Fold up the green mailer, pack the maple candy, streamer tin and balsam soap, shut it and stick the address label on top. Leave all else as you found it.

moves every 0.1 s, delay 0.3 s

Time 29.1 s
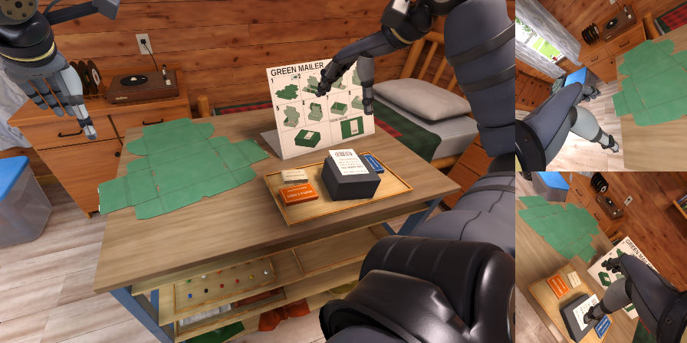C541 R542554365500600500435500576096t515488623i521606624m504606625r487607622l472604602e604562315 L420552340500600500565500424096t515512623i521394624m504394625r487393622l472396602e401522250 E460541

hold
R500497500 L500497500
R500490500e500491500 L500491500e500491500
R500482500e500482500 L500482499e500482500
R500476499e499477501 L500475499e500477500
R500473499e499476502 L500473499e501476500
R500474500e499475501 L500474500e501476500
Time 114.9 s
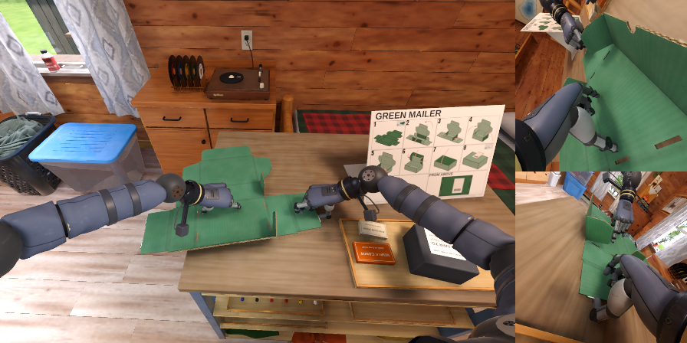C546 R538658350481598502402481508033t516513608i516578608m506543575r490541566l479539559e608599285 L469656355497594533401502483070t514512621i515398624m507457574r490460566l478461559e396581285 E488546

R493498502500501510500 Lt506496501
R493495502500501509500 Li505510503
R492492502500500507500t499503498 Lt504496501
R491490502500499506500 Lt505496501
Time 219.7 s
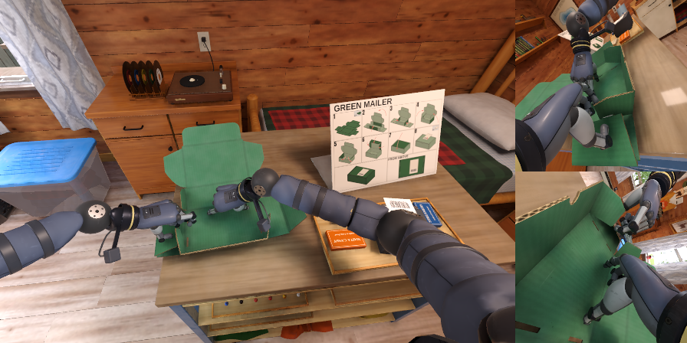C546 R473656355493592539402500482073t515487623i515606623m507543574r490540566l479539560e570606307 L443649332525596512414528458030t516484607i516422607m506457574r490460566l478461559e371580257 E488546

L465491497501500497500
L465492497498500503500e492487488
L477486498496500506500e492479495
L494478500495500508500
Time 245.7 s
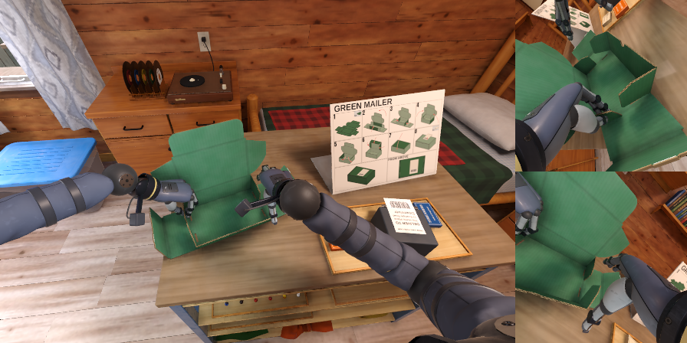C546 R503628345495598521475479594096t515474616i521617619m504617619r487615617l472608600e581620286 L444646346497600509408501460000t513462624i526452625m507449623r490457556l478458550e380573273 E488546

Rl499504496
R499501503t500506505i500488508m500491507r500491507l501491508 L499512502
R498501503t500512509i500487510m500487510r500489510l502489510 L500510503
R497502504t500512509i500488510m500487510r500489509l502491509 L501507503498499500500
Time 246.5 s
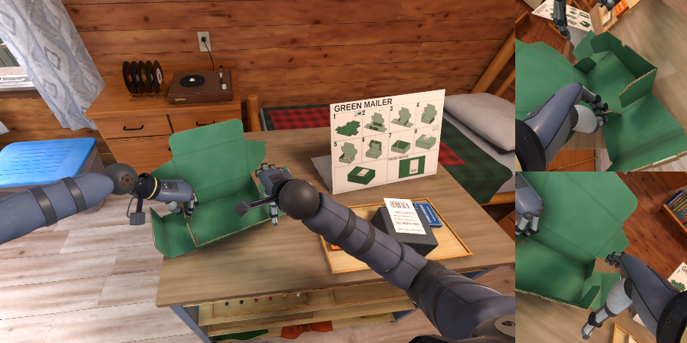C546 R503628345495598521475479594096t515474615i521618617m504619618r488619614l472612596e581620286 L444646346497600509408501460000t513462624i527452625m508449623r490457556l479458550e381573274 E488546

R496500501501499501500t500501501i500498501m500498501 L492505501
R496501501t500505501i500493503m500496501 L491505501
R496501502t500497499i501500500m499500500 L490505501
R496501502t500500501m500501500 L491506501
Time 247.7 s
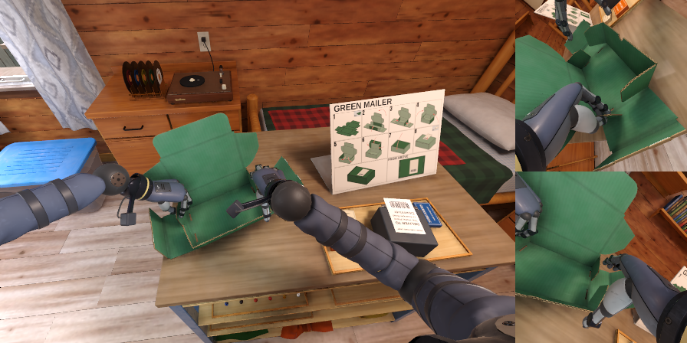C546 R499627346493597523474476594096t515482620i521612621m504612622r488613619l472609598e577621287 L439646346498600509408501460000t512462624i526454624m507447624r490457556l478458550e378573271 E488546

hold
hold
R498501501
hold
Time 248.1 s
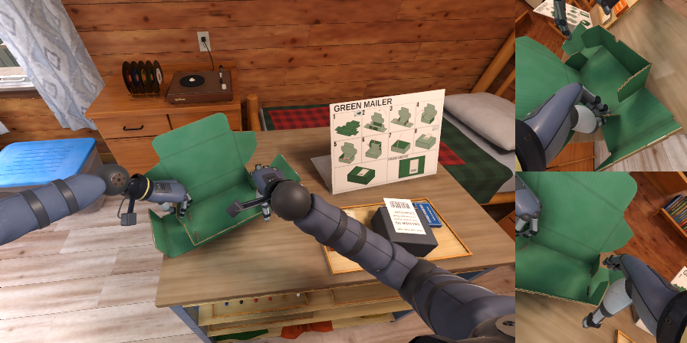C546 R499627346493597523474476594096t515483620i521612621m504612622r488613619l472609598e577621287 L439647346498600508408501460000t509462624i525454624m502446625r490457556l478458550e379574271 E488546

hold
R498501502
hold
R498501501500499500500
R496505494497494498500
R494510485493487497500
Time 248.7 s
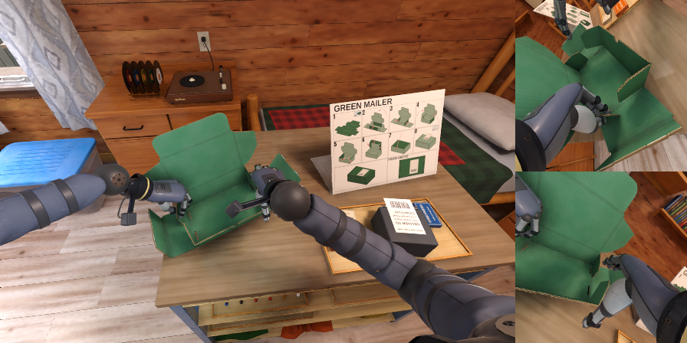C546 R498627346493597523474476594096t515483620i521612621m504612622r488613619l472609598e577621287 L439647346498600508408501460000t509462624i525454624m502446625r490457556l478458550e379574271 E488546

R493515481490485496500
R495522482489485495500
R498535487488488495500e508497499
R502546492488492494500e507500495 L496510502
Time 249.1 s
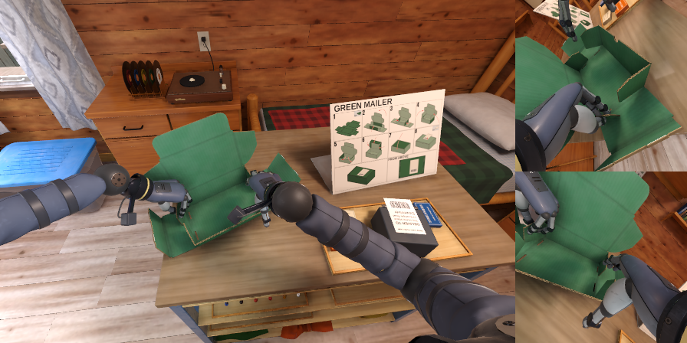C546 R497630341494598517462482591096t515483620i521612621m504612622r488613619l472609598e578620287 L439647346498600508408501460000t509462624i525454624m502446625r490457556l478458550e379574271 E488546

R503540496492497496500e505502493
R501527498 L497509503
R501519498 L498508503
R501518498 L499508503
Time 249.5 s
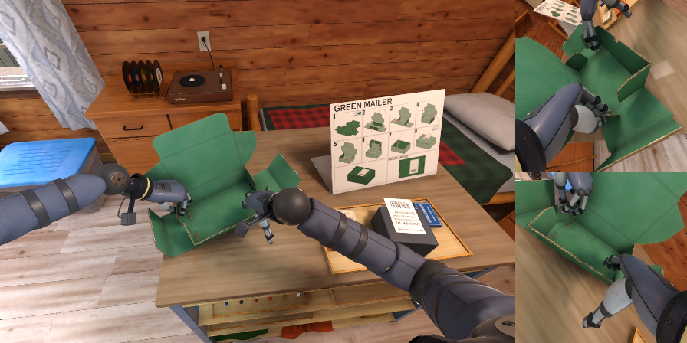C546 R497645334501600500448501586096t515483620i521612621m504612622r488613619l472609598e581619286 L439646346498600508408501460000t509462624i525454624m502446625r490457556l478458550e379574271 E488546

R502517497 L500507503
R503516494 L499506503
R500510489500502500500 L499507503499502500500
R497504485499505500500 L498507502499504500500
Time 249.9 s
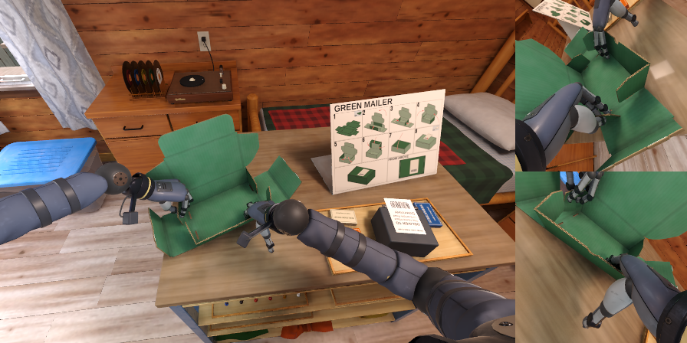C546 R498653333501600499448501586096t515483620i521612621m504613622r488613619l472609598e583621283 L440646346497600508408501460000t509461624i525454624m502446625r490457556l478458550e379573272 E488546

R493502483499507499500 L498507502499506500500
R491502483499508499500m500497500 L499507502499506500500e505502505
R489502483499508500500i501498501m500496501 L499507502499506500500
R489502483499508500500 L499506501499506500500
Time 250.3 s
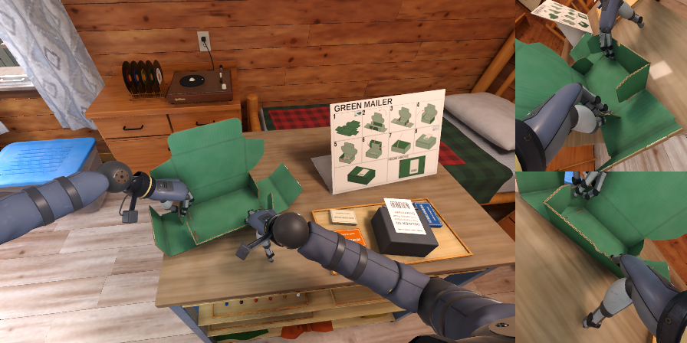C546 R498656328500600499453501588096t515483620i521613621m504614622r488613619l472609598e584623278 L441646346497600508407501464000t509461624i526454624m502446625r490457556l478458550e380574272 E487546

R488501484499508499500i501497500m500497501 L500506501499507500500
R488502484499508499500m501496501 L500506501499507500500
R487502484499507500500i501497500 L500506501499506500500
R487500486499507500500 L500506501499506501500
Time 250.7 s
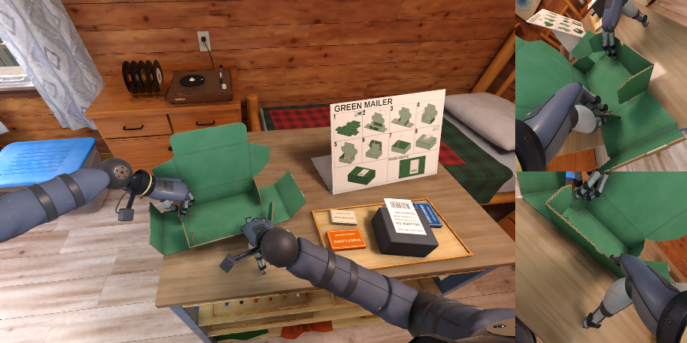C546 R494656320500600499464501593096t515482620i521613621m503613622r488613619l472609598e578627273 L441646347498600508404501472000t509461624i526454624m502446625r490457556l478458550e381574273 E488546

R491485498500504500500i500498501
R495467513503501501500 L500507500499502500500t509469485i494511494m503515491
R498455521506500502500i500500501m500501500e491493524 L500508500
R500454520509501502500i500501500m500502500 L500509500i495513493
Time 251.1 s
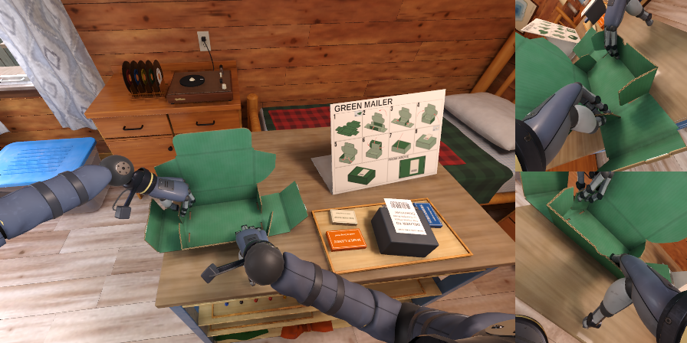C546 R489655314500600499474501597096t515482620i522611620m504610622r488613619l472609598e571631269 L441646347498600509402500481000t509461624i526453624m502446625r490457556l478458550e383575275 E488546

R509462523510506502500i500501500 Lt510471486i498516492m499514492
R519473526510511502500 L500509501
R525481528510514501500 L500510501
R525484527509514501500 Li496514493
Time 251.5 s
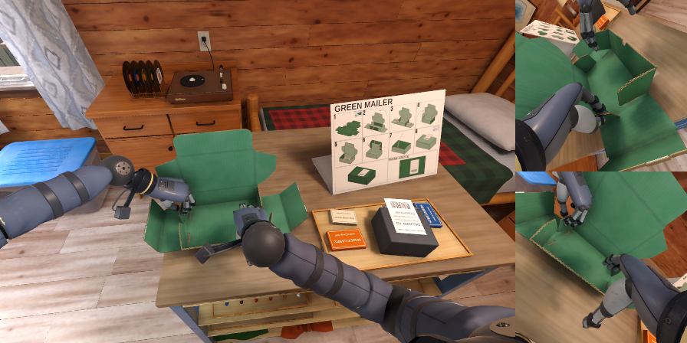C546 R489637323498599510476490597096t515482620i521610621m504611623r488613619l472609598e566629277 L441647347499600509402500482000t508460623i521452625m507447624r490457556l478458550e383576275 E488546

R516491518505509500500 L500510501
R506497508502504500500 Lt510470486i496513494
hold
hold
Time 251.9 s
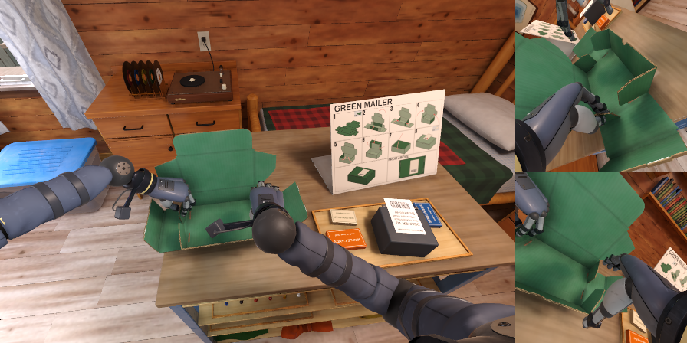C546 R499628334499597524495476597096t515482620i521611621m504611623r488613619l472609598e568627280 L441647347499600509402501482000t509460623i524452624m506447624r490457556l478458550e383576275 E488546

hold
hold
R500502502
hold
R501502503
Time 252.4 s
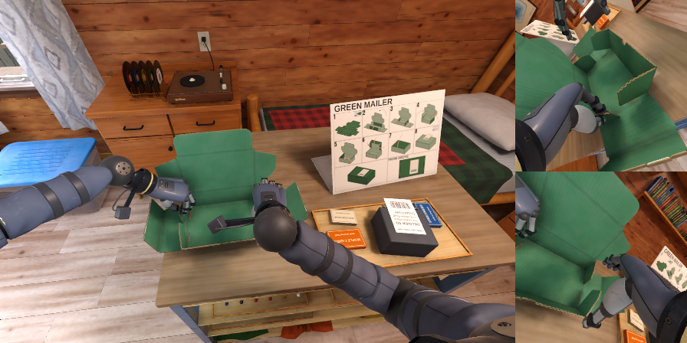C546 R499628334499597524496476597096t515482620i521611621m504611623r488613619l472609598e569627280 L441647347499600509402501482000t509460623i521451625m506447624r490457556l478458550e383576275 E488546

hold
R500501502
hold
R500508502501500500500
R503523502504501500500e515502488
R504532506507502500500m500501500e519502485
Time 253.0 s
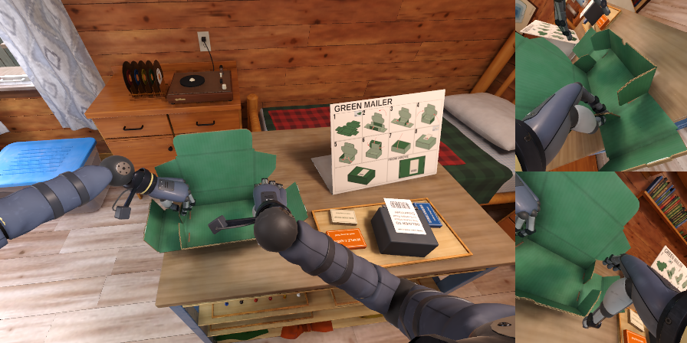C546 R500628334499597524496476597096t515482620i521611621m504611623r488613619l472609598e569627280 L441647347499600509402501482000t509460623i521452625m506447624r490457556l478458550e383576275 E488546

R502529514508502500500
R499520522
R497510526498500501500
R497504523493500501500
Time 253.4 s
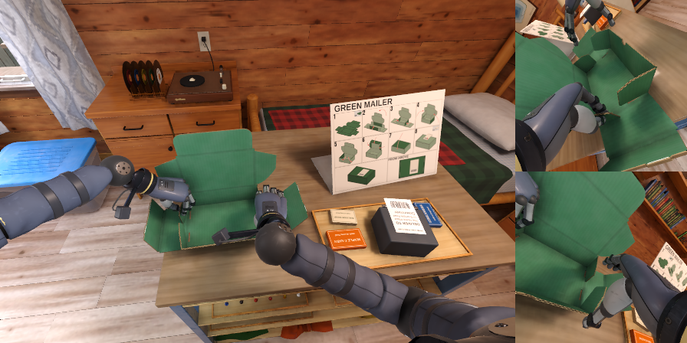C546 R501637336500595531498469595096t515482620i521611621m504612623r488613619l472609598e573628276 L441647347499600509402500482000t509460623i521452625m506447624r490457556l478458550e383576275 E488546

R499503515492500500500
R500505508492500500500
R500506505492500500500
R499506504492500500500
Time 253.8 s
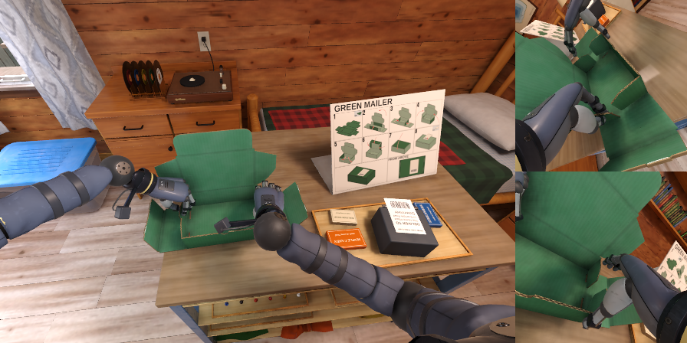C546 R500641344499596528499472596096t515482620i521611621m504612623r488613619l472609598e573627278 L441647347499600509402501482000t509460623i521451625m506447624r490457556l478458550e383576275 E488546

R499506504491500499500
R500506504491500500500t501501500
R500508504491500500500
R501510504492500499500t501501500
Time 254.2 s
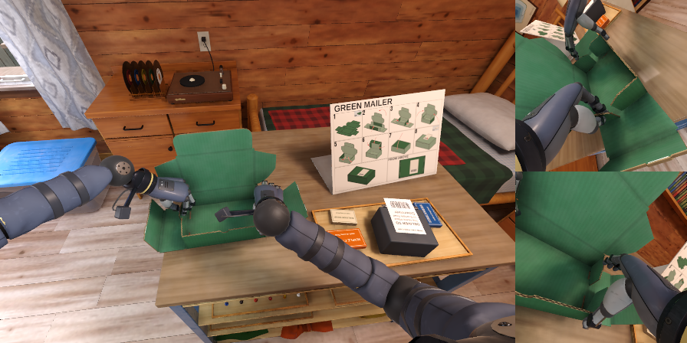C546 R500643345500599516498484599096t515482620i521612621m504612623r488613619l472609598e570626281 L441647347499600509402501482000t509460623i521451625m506447624r490457556l478458550e383576275 E488546

hold
R501511504i501496502
R501511504495501499500i501495502
hold
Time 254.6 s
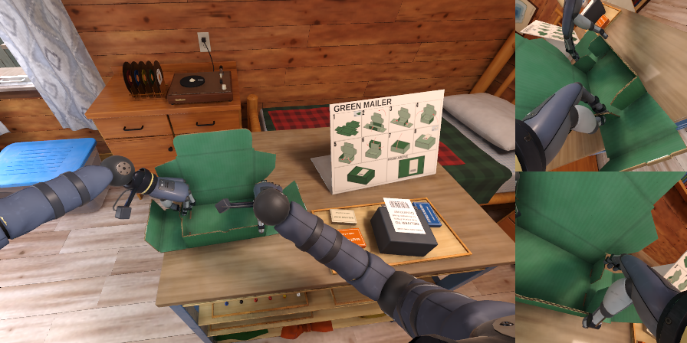C546 R499642346499600509498491600096t515483620i521614620m504612623r488613619l472609598e568626284 L441647348499600509402501482000t509460623i521451625m506447624r490457556l478458550e383576276 E488546

Ri501494503
Rt500502501i500495502m500498500r500494503l500495504
Rt500514504i500491503m500494501
Rt500526505i500485504m500491501
Rt500529504i500483505m500492501
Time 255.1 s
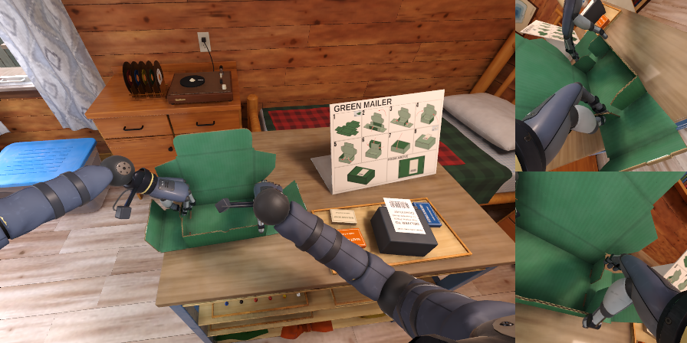C546 R499642346499600510499490600096t515483620i521614620m504612623r488613619l472609598e568626284 L441647348499600509402501482000t509460623i521451625m506447624r490457556l478458550e383576276 E488546

Rt500525503m500495501
Rt501520503i500482507m500497502r500497500l500498501
Rt502512502i500484506m500499501
Rt502507502i500486506m500501501
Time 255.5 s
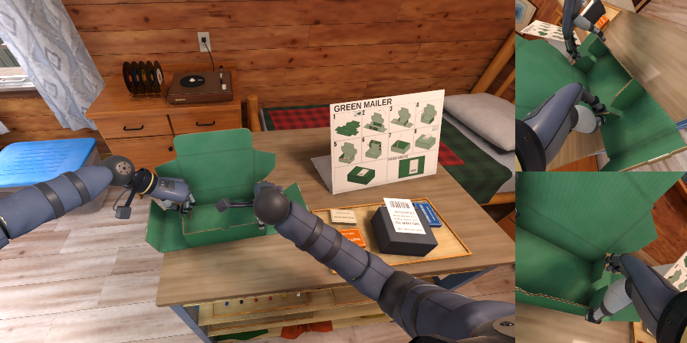C546 R499642346499600509499491600096t514494623i521615619m504603624r488607622l472604602e568626284 L441647348499600509402501482000t509460623i521451625m506447624r490457556l478458550e383576276 E488546

Rt502503501i500489504m500503500
Rt501500501i500491504m500504500
Rt501498500i500492503
Rt501496499i500494502m500503499 L499509501t506483494i499509496m499508496
R501511501t501496499 L499506501t501498500i500501500m500501500
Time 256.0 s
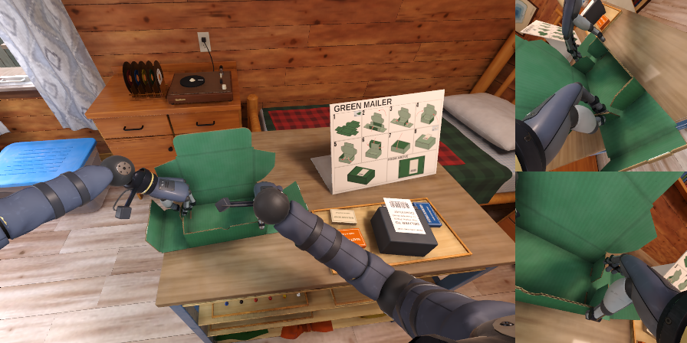C546 R499642346499600509499491600096t514494624i521614620m504603625r488604622l472602603e568626284 L441647348499600509402501482000t509460623i521451625m506447624r490457556l478458550e383576276 E488546

Rt501501501i500490505m500495500r500497500l500498502 L499504500t500501500i500499500m500499500
Rt501504502i500488506m500495501r500494500l500495503 L499502500t500502500i499496501m500498500
L503499503t501503499i499498499m500497499
Rt501504501i501489504 L511497509499499500500t503507500i500488500m500493500r500501502l500501501
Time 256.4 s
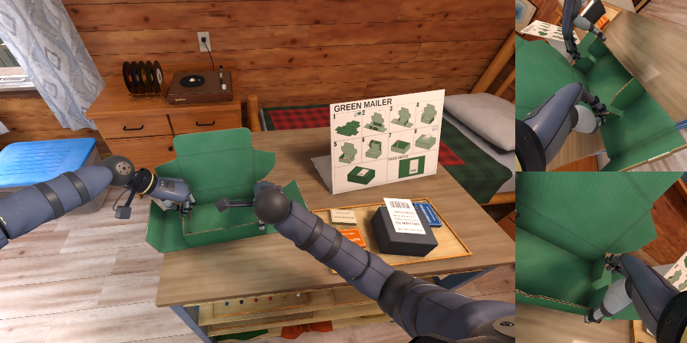C546 R499642346499600509499490600096t514489623i521614620m504606625r488604622l472602603e568626283 L441647347499600509402501482000t508461623i522450625m506446625r490457556l478458550e383576276 E488546

L517497512500498500500t505516500i501479499m500485500l500501503
L519498510t507525500i501475499m500478501r500502506l501502506
L516499506t506529499i501478500m500479501r500501504l500501504e508496509
L510500504t504531499i502473501m500474501l501503504
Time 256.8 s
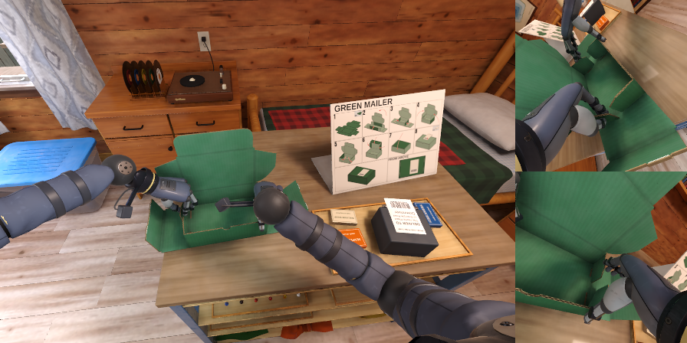C546 R500642346499600510499490600096t514489623i521612621m504602625r488598622l472598606e568626283 L442646347499600508402500482003t508465623i521450625m506444624r490457556l478458550e384576276 E487546

L502498502t501521500i502472500m500473500r500500502l501501503
Rt500501501 L495494498499500500500t499513499i501479498m500479499
L491486495i500490498m500489499r500500502
L490478492i500497499r500500502l500500501
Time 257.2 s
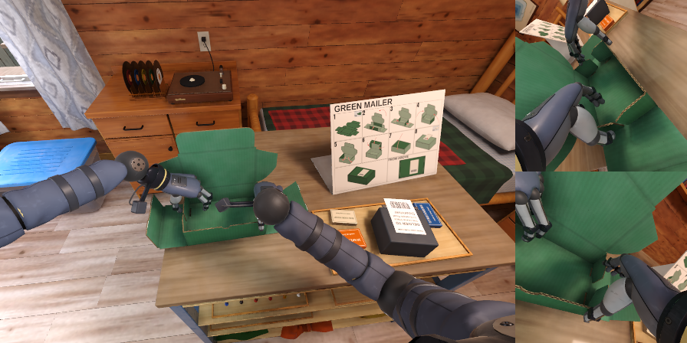C546 R499642346499600510499490600096t515490623i521610622m504601626r488598622l472597606e568626283 L449645349498600508402500480059t516494624i522421626m506419626r490459562l478460556e387575279 E488546

L489470489501500498500l500500501
L486466484504501492500r500500502l500500501
L481469481505501487500r500501501
L476478482505501485500e474502462
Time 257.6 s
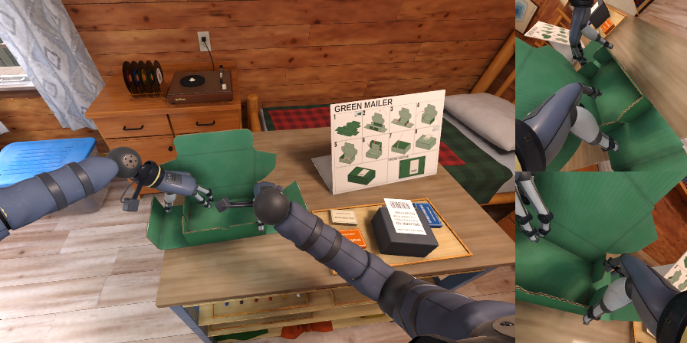C546 R499642346499600510499490600096t516487623i521610622m504601626r488598622l472597606e568626283 L447639347498600508402500480096t515512623i523396625m507394625r490459564l479461559e384572277 E488546

L475486484505501485500
L475489485505501484500
L479492488504501487500
L488496495
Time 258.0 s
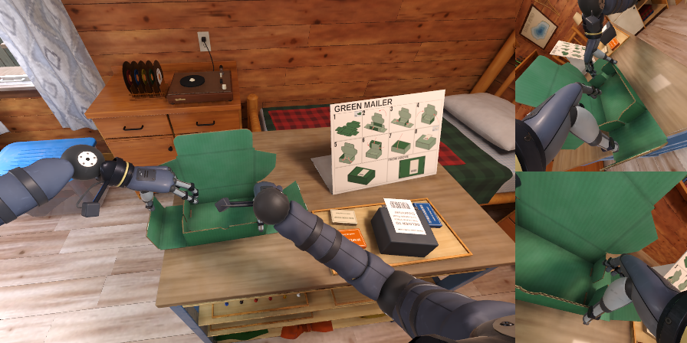C546 R499642346499600509499491600096t516487623i522610622m504601626r488598622l472597606e568626283 L441627340511598514403514482096t515512623i524394624m507394625r490460566l479461559e372570263 E487546

L497500501500500498500
hold
hold
hold
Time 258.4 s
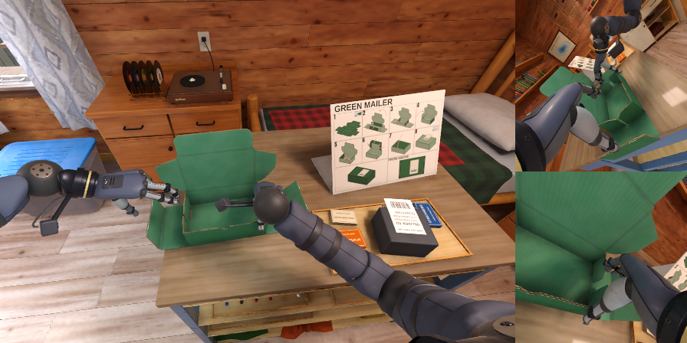C546 R500642346499600509499491600096t516487623i521610622m504601626r488598622l472597606e568626283 L432622334530593521407534485096t515512623i524394624m507394625r490460566l479461559e367573252 E488546

L500502501
L501501501499500500500
hold
hold
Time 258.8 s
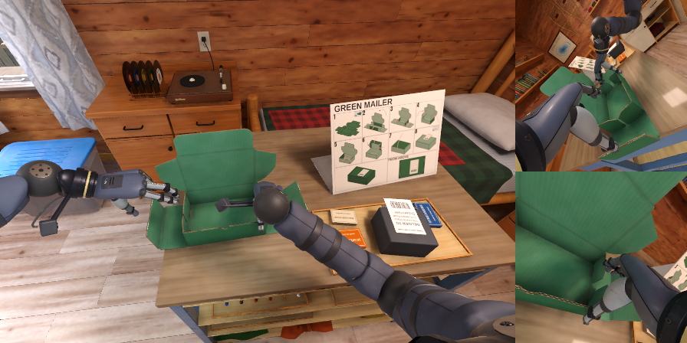C546 R499642346499600509499491600096t516487623i521610622m504601626r488598622l472597606e568626283 L432622334531593521407534484096t515512623i524394624m507394625r490460566l479461559e367573251 E487546

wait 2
Lr500500502
Li499500500m499500500r499501515l501502506
Li498500500m498500500r497485543l500498528
Li498500500m498500500r496452552l496472546
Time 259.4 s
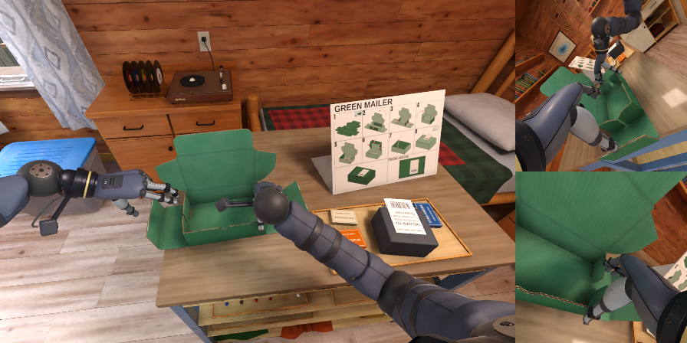C546 R499642346499600509499491600096t516487623i521610622m504601626r488598622l472597606e568626283 L432622334531593520407534484096t515512623i524394624m507394625r490460566l479461559e367573251 E488546

Lr498440536l493443537
Li499500500r500450511l494442514
Lr501479500l497465497
Lr500490499l500487495
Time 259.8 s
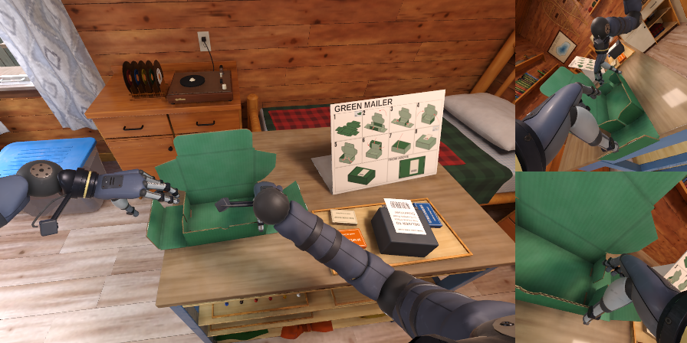C546 R499642346499600509499491600096t516487623i521610622m504601626r488598622l472597606e568626283 L432622334531593520407534484096t515512623i522394624m505394625r487431619l477448601e367573251 E488546

Ll499493496
hold
hold
L504504505499500503500t500496501i500502500m500502500r500501500l500502501
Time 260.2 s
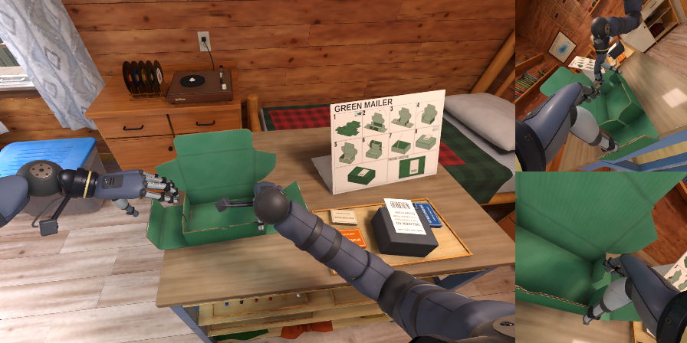C546 R499642346499600509499491600096t516487623i521610622m504601626r488598622l472597606e568626283 L432622334531593520407534484096t515512623i521394624m504394625r487395622l473399604e367573251 E488546

L508506508498500506500t500489502i500505501m500505500r500505500l500505503
L510507511498500508500t500489502i500507501m500505500l500505503
L510506511499500509500t500492501i500507501m500505500r500504500l500504502
L510506510499500508500t500495500i500506500m500505500r500504500l500504502
L510506510498500508500t500496500i500505500m500505500l500504502
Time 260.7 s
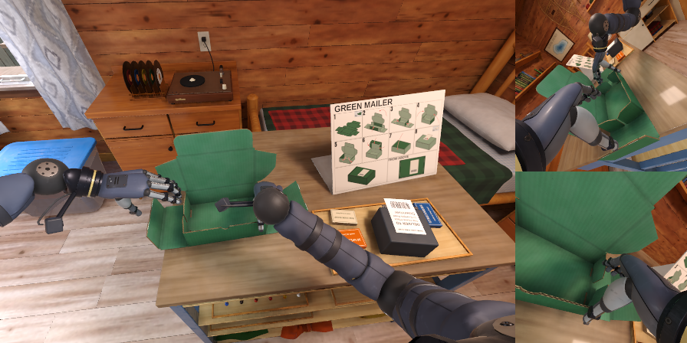C546 R500642346499600509499491600096t516487623i521610622m504601626r488598622l472597606e568626283 L434623335527594519406530484096t515508624i521397625m504396625r487396622l473401605e368573254 E488546

L509506511498500508500t500496500i500504500m500505500r500504500l500504502e508492517
L510507511498500508500t500495500i500505500m500505500r500504500l500504501e509491518
L510507511499499508500i500505500m500505500r500504500l500504501
L509508510499499508500t500496500i500505500m500505500r500504500l500504500
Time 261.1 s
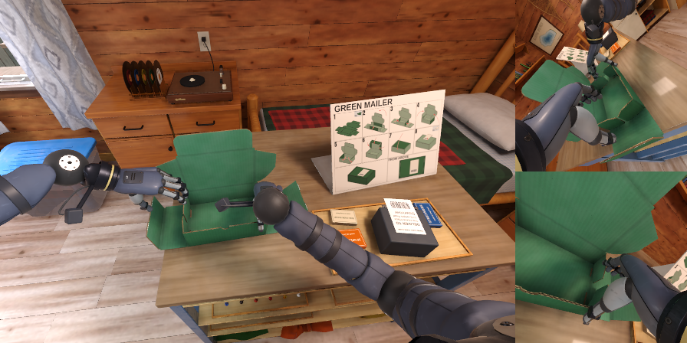C546 R499642346499600509499491600096t516487623i522610622m504601626r488598622l472597606e568626283 L437625339515597517403518483079t515498624i521406625m504403625r487401622l472407608e371571261 E488546

L508512510498500507500t500496500i500505500m500505500r500504500l499501499
L508516511498500506500t500496500i500505500m500505500r500504500l499499499
L507520509499500504500t500496500i500505500m499505500r500504500l499497498
L504523508t500496500i500505500m499505500r500504500l499496498
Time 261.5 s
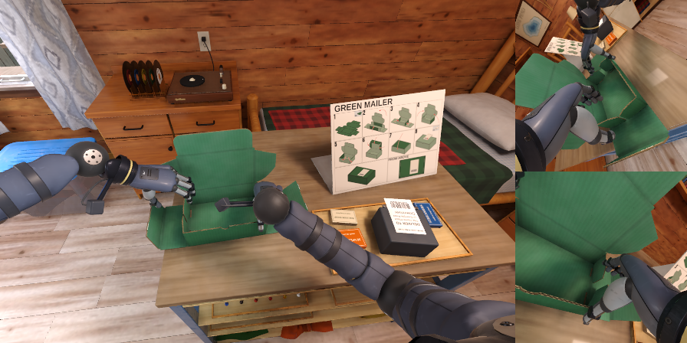C546 R499642346499600509499491600096t516487623i522610622m504601626r488598622l472597606e568626283 L441628342504599515402506482068t515494624i521412625m504409625r487406622l473416610e375568268 E488546

L501524506t500496500i500505500m500505500r500504500l499496498
L501524506t500496500i500505500m500505500r500504500l499492498
L500524505t500496500i500505500m500505500r500504500e506509504
L500522505t500496500i500505500m500505500r500505500
